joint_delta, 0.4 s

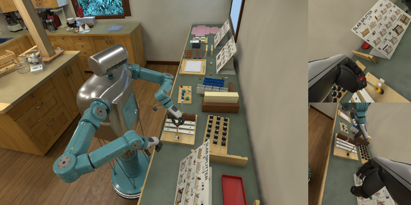R joints 39 86 -33 133 92 -56 -6, 360 -276 1074, 0 0 -100, 64 77 -1, 33, tips 15 23 124, 21 71 125, 4 71 125. L joints 70 20 -75 116 33 -88 66, 450 -12 1031, 6 -4 -100, -94 34 -8, 10, tips 14 -32 124, 21 -55 125, 3 -59 125. Torso joints 372. Base. Camera 586 -816 1893, -25 73 -63, 96 25 -9

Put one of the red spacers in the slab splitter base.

R500499500500500499500500t500500500m500500500 L484503489493480516501490t500485495i499508497m501509496
